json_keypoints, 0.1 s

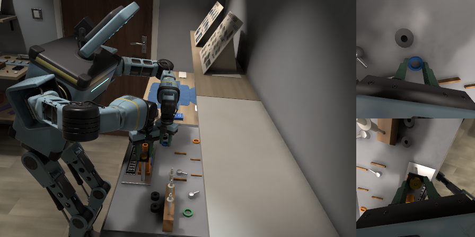R 414 -163 154, 0 0 -100, -76 -65 0, 41. L 432 155 23, 0 -1 -100, 97 -26 0, 37. Base. Camera 692 -1065 831, -15 87 -47, 97 21 8
{"right": {"points": [414.4, -162.4, 273.6, 437.5, -142.7, 153.5, 391.2, -182.8, 153.7]}, "left": {"points": [432.4, 156.5, 143.1, 459.5, 148.0, 23.2, 404.7, 162.7, 23.1]}, "base": [0.0, 0.0, 0.000]}

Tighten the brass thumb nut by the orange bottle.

{"right": {"points": [414.4, -162.4, 279.6, 437.2, -142.8, 159.5, 391.5, -182.7, 159.7]}, "left": {"points": [432.3, 156.5, 149.1, 454.9, 149.4, 29.2, 409.3, 161.4, 29.1]}, "base": [-0.2, -0.1, 0.000]}
